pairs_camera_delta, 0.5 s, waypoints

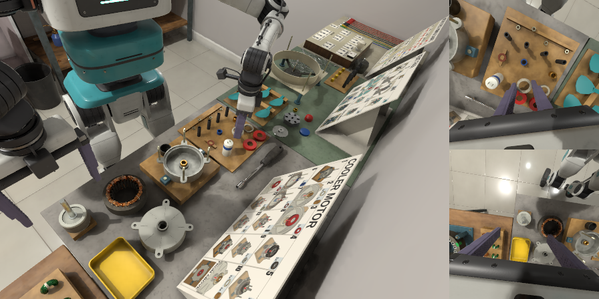R -321 91 502, -13 63 76, 64 -54 55, 128. L 46 -67 861, -13 64 76, 13 -75 65, 41. Base. Camera 654, 13 -63 -76

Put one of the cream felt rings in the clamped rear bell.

R: position x=+0 y=+0 z=+0 rotation rx=+0.0 ry=+0.4 rz=+0.2 | L: position x=-52 y=-4 z=-95 rotation rx=+0.2 ry=+0.0 rz=+0.1 grip=-10 | base forward=+0 left=+0 turn_left=+0.0
